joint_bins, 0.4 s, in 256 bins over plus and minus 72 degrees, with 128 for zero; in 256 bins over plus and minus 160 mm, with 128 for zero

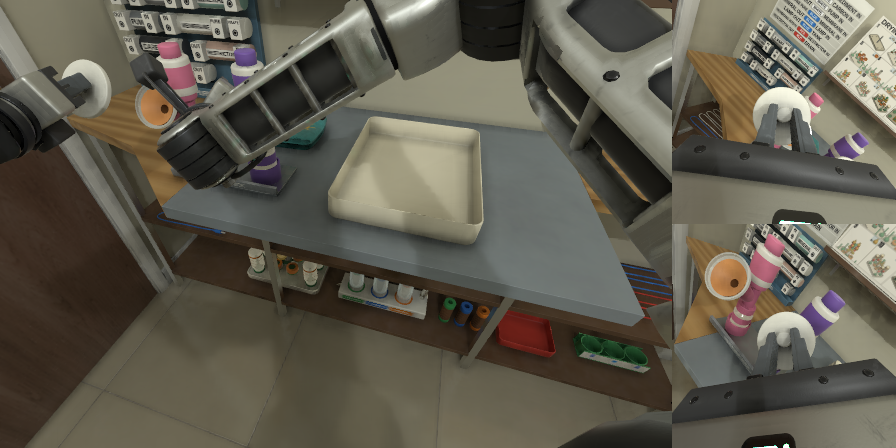R joints 113 7 -124 93 -149 75 -109, 622 -31 191, 97 -13 -22, 7 -70 71, 18. L joints 87 45 -89 94 2 -31 111, 676 157 236, 95 -29 -6, -25 -88 41, 19. Torso joints 375. Base. Head -21 43. Camera 117 -29 394, 68 -26 -68, -36 -93 0

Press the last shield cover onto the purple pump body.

131 128 130 130 132 129 126 103 125 117 128 127 125 117 130 0 126 128 128 128 128 128
